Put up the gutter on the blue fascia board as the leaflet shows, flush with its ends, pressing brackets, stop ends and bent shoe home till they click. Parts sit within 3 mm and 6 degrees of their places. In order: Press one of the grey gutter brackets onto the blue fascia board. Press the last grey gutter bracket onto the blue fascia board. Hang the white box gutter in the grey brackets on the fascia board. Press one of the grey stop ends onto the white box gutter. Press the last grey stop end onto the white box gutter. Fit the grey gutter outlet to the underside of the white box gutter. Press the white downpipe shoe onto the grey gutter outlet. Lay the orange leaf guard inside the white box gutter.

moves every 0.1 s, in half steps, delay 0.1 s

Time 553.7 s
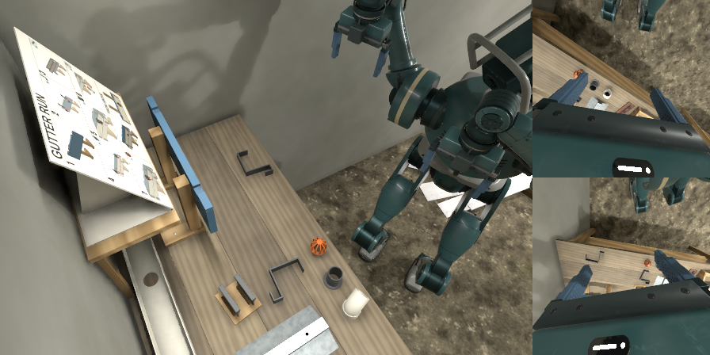C553 R558645448500600499578499438110e584625508 L605669375501600501579500439110e663648341

hold
R498516504e485514510
R492542509e460536527
R485570517e450554540
R482590522e456562545
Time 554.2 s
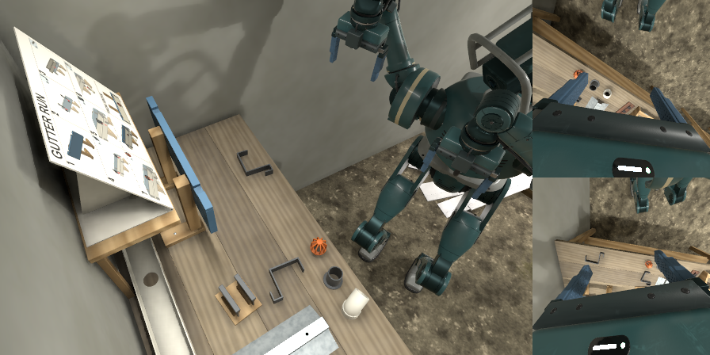C553 R556650449500600499578499438110e580629511 L605669375501600501579500439110e663648341

R480600523e463568547
R479602525e465570543
R479602525e467574539
R480600526e470580536
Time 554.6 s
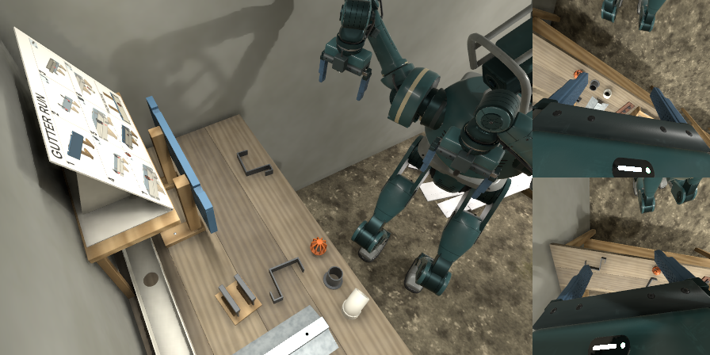C553 R552671454500600499578499438110e572642520 L605669375501600501579500439110e663648341

R480600523e475580533
R482602522e488570530
R482602522e508550529
R481602525e524534530
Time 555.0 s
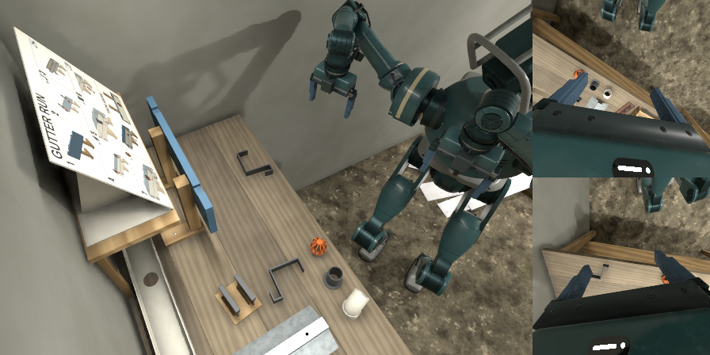C553 R548693459500600499578499438110e567659527 L605669375501600501579500439110e663648341

R483604524e527522524
R485604520e522516518
R497592492e493514501
R514570453
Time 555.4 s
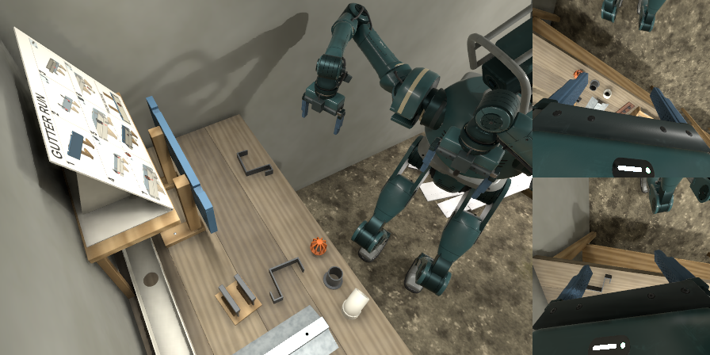C553 R545715463500600499578499438110e572665533 L605669375501600501579500439110e663648341

R529540424
R536508407
R539490408
R537488415
